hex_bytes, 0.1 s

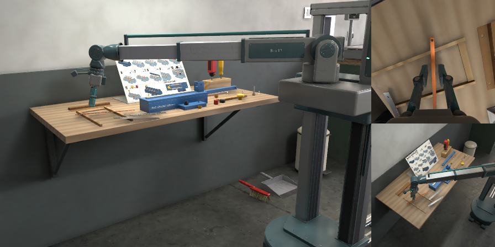R -430 345 1582, -20 98 -6, -28 0 96, 24. Base. Camera 1227, 0 27 96, 100 1 0

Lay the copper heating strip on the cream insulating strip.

7F9800820800800800C00800800800
